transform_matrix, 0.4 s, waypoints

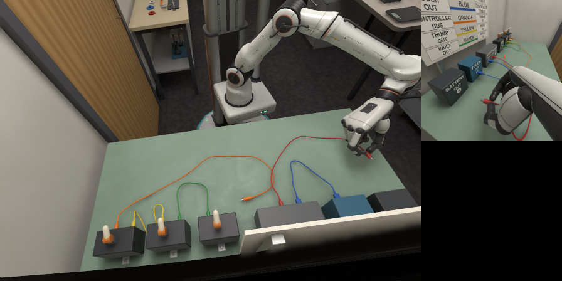R 669 246 75, 53 -2 -85, -3 -100 0, 0, tips 25 51 155, 26 77 157, 9 64 89, -15 61 80, -31 59 72. Base. Camera 885 -325 748, -56 8 -82, 27 96 -9
matrix: 0.845 -0.033 0.534 0.669 -0.028 -0.999 -0.018 0.246 0.534 0.000 -0.846 0.075; gripper: 0.000; thumb: 0.025 0.051 0.155; index: 0.026 0.077 0.157; middle: 0.009 0.064 0.089; ring: -0.015 0.061 0.080; little: -0.031 0.059 0.072
base: 0.000 0.000 0.000

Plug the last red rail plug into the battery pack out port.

matrix: 0.838 -0.195 0.510 0.745 -0.167 -0.981 -0.102 0.224 0.520 0.000 -0.854 0.039; thumb: 0.026 0.059 0.151; index: 0.028 0.070 0.153; ring: -0.015 0.062 0.079; little: -0.030 0.059 0.072
